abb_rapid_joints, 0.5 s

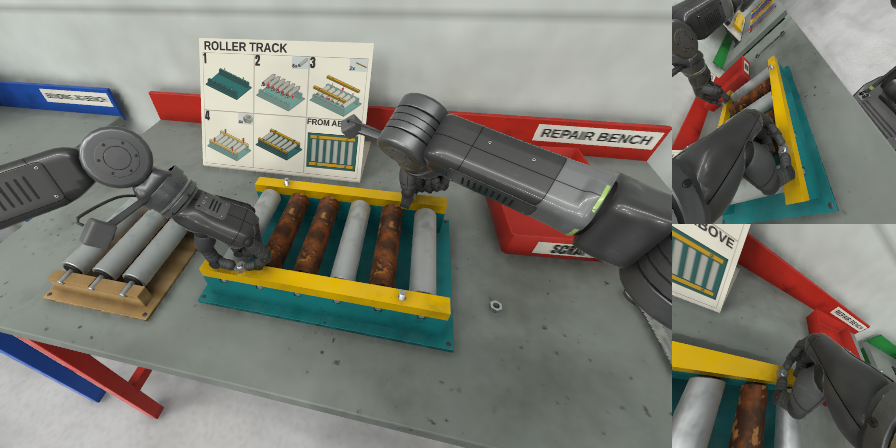R joints 96 10 -82 76 48 -93 83, 632 -21 68, 0 0 -100, 94 -35 0, 4, tips 18 32 106, 18 60 107, 7 43 69, -10 40 61, -21 40 55. L joints 105 71 -93 113 117 -63 -45, 421 236 68, 0 0 -100, -16 99 0, 5, tips 18 -33 106, 18 -61 108, 6 -44 70, -10 -40 62, -21 -39 56. Torso joints 184. Base. Camera 160 19 461, 69 16 -71, 20 -98 -3
T_ROB_R: MoveAbsJ [95.9,10.4,-81.9,75.8,47.8,-92.6,82.6], vmax, fine, tool0;
T_ROB_R: g_MoveTo 4.5;
T_ROB_R: Set_thumb [18.4,32.3,106.1];
T_ROB_R: Set_index [18.1,60.1,107.4];
T_ROB_R: Set_middle [6.5,43.4,69.0];
T_ROB_R: Set_ring [-9.9,40.4,61.2];
T_ROB_R: Set_little [-20.8,39.9,55.3];
T_ROB_L: MoveAbsJ [104.6,71.2,-93.2,113.2,117.4,-63.2,-44.8], vmax, fine, tool0;
T_ROB_L: g_MoveTo 4.6;
T_ROB_L: Set_thumb [17.5,-32.6,105.7];
T_ROB_L: Set_index [18.0,-60.6,108.1];
T_ROB_L: Set_middle [6.5,-43.9,69.7];
T_ROB_L: Set_ring [-10.0,-40.0,61.7];
T_ROB_L: Set_little [-20.6,-39.2,55.7];
Set_torso [184.3];
Set_base [0.0,0.0,0.0];

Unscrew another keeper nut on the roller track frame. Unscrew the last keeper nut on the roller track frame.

T_ROB_R: MoveAbsJ [94.6,19.6,-80.0,80.7,57.5,-71.8,47.7], vmax, fine, tool0;
T_ROB_R: g_MoveTo 0.0;
T_ROB_R: Set_thumb [18.4,36.4,103.7];
T_ROB_R: Set_index [19.2,54.7,104.4];
T_ROB_R: Set_middle [6.6,43.4,64.1];
T_ROB_R: Set_ring [-9.9,41.3,56.5];
T_ROB_R: Set_little [-21.1,40.7,52.1];
T_ROB_L: MoveAbsJ [108.3,77.8,-96.7,127.2,89.8,-53.7,5.7], vmax, fine, tool0;
T_ROB_L: g_MoveTo 0.0;
T_ROB_L: Set_thumb [17.7,-36.5,103.7];
T_ROB_L: Set_index [19.1,-53.3,104.8];
T_ROB_L: Set_middle [6.5,-44.0,63.7];
T_ROB_L: Set_ring [-10.0,-41.0,57.8];
T_ROB_L: Set_little [-21.0,-40.5,51.5];
Set_base [0.1,0.0,0.0];
